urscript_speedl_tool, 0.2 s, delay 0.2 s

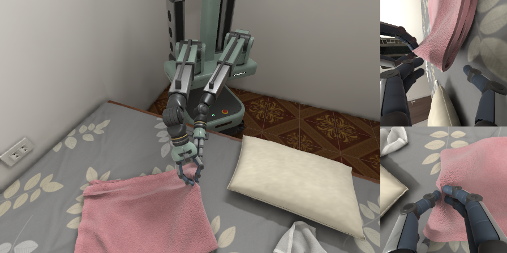R 17 640 335, 28 80 -53, -94 11 -34, 3, tips 0 -14 146, 12 6 147, -12 7 147. L 39 697 453, -9 34 -93, 4 94 34, 75, tips 0 47 145, 12 -46 147, -12 -46 147. Camera 775, 1 73 69, 100 -1 0

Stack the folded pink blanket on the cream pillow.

speedl(in_tool([0.000, 0.000, 0.000, 0.00, 0.00, 0.00]), a=5) # right
rq_move(255) # right
set_thumb([0.000, 0.000, 0.000]) # right
set_index([0.000, 0.000, 0.000]) # right
set_middle([0.000, 0.000, 0.000]) # right
speedl(in_tool([0.026, -0.020, 0.067, 0.03, 0.01, -0.01]), a=5) # left
rq_move(101) # left
set_thumb([0.000, 0.000, 0.000]) # left
set_index([0.000, 0.000, 0.000]) # left
set_middle([0.000, 0.000, 0.000]) # left
